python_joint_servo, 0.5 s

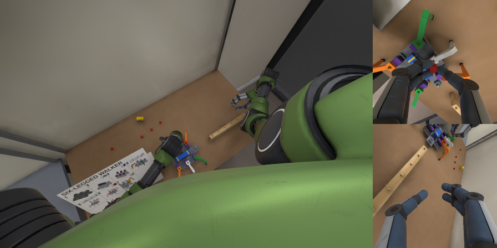R joints 45 25 58 0 -106 -117, 426 -458 184, 1 81 -59, 44 53 73, 27, tips 0 -22 146, 12 21 147, -12 22 147. L joints -53 -15 104 -20 -54 -148, 317 -37 131, 0 1 -100, 89 -46 0, 8, tips 0 12 145, 12 -12 146, -12 -13 146. Torso joints 845. Base. Camera 87 -20 1006, 36 -12 -93, -32 -95 0
right.servo_j([0.793, 0.443, 1.016, 0.001, -1.857, -2.037])
right.gripper.move(0.027)
right.move_thumb(0.000, -0.022, 0.146)
right.move_index(0.012, 0.021, 0.147)
right.move_middle(-0.012, 0.022, 0.147)
left.servo_j([-0.920, -0.255, 1.820, -0.353, -0.949, -2.581])
left.gripper.move(0.008)
left.move_thumb(0.000, 0.012, 0.145)
left.move_index(0.012, -0.012, 0.146)
left.move_middle(-0.012, -0.013, 0.146)
torso.move(0.845)
base.move(0.000, 0.000, 0.000)

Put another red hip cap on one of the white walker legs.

right.servo_j([0.793, 0.442, 1.017, 0.001, -1.857, -2.037])
right.move_thumb(0.000, -0.022, 0.145)
right.move_index(0.012, 0.022, 0.147)
left.servo_j([-0.928, -0.249, 1.737, -0.342, -0.859, -2.597])
left.gripper.move(0.000)
left.move_thumb(0.000, 0.005, 0.142)
left.move_index(0.012, -0.006, 0.144)
left.move_middle(-0.012, -0.006, 0.144)
